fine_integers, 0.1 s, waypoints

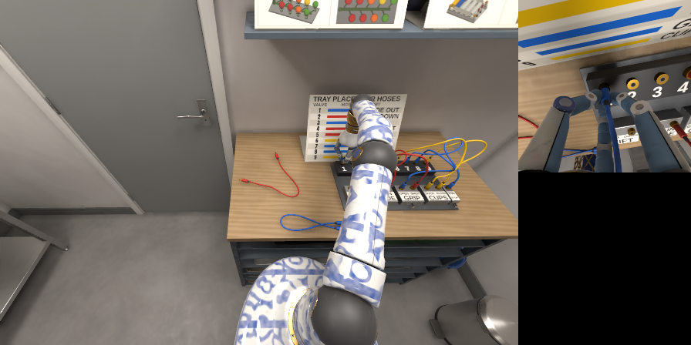R 650 -222 75, -9 -5 -99, -64 -77 9, 7, tips 0 -12 148, 7 12 150, -8 5 147. Base. Head 0 50. Camera 17 151 736, 64 0 -77, 0 -100 0
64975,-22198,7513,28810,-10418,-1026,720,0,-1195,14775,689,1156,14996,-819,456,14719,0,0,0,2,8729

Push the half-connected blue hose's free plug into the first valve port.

65042,-22144,7422,28794,-10431,-997,1000,0,611,13770,-1593,-904,13114,1231,-774,13236,2,31,1,-30,8715
